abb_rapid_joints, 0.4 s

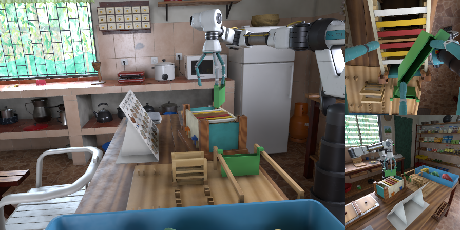R joints 89 82 -74 112 -85 104 77, 385 -381 312, 0 0 -100, -70 72 0, 114, tips 0 -58 200, 56 35 200, -56 34 200. Torso joints 422. Base. Camera 1018 672 496, -36 -90 -26, -92 38 -4
MoveAbsJ [89.5,82.3,-74.0,112.5,-84.6,104.2,76.5], vmax, fine, tool0;
g_MoveTo 113.6;
Set_thumb [0.0,-57.9,200.1];
Set_index [56.0,34.9,199.7];
Set_middle [-56.1,34.3,199.6];
Set_torso [421.7];
Set_base [0.0,0.0,0.0];

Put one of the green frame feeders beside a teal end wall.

MoveAbsJ [88.6,91.8,-72.4,107.0,-85.9,105.1,93.2], vmax, fine, tool0;
g_MoveTo 146.2;
Set_thumb [0.0,-57.3,200.0];
Set_index [81.5,39.1,194.7];
Set_middle [-81.4,38.5,194.7];
Set_base [0.0,0.2,0.0];
